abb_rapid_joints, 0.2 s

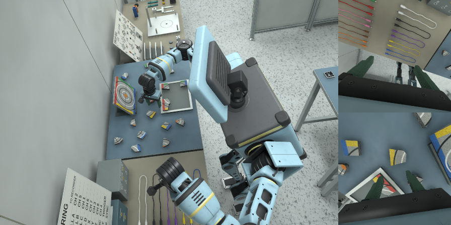R joints 99 69 -78 108 85 -90 -19, 458 -380 926, -1 0 -100, 85 -53 -1, 61. L joints 143 54 -88 109 115 -108 59, 419 271 1172, -1 0 -100, 0 -100 0, 110. Torso joints 432. Base. Camera 372 616 2158, 1 -59 -80, -97 19 -15
T_ROB_R: MoveAbsJ [99.3,68.6,-77.8,108.3,84.9,-90.5,-18.9], vmax, fine, tool0;
T_ROB_R: g_MoveTo 60.9;
T_ROB_L: MoveAbsJ [142.5,54.1,-87.7,108.7,115.4,-108.3,59.1], vmax, fine, tool0;
T_ROB_L: g_MoveTo 110.0;
Set_torso [432.0];
Set_base [0.0,0.0,0.0];

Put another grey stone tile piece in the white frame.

T_ROB_R: MoveAbsJ [99.3,63.2,-77.6,103.0,83.9,-91.0,-11.5], vmax, fine, tool0;
T_ROB_L: MoveAbsJ [142.6,54.1,-87.7,108.7,115.4,-108.3,59.1], vmax, fine, tool0;
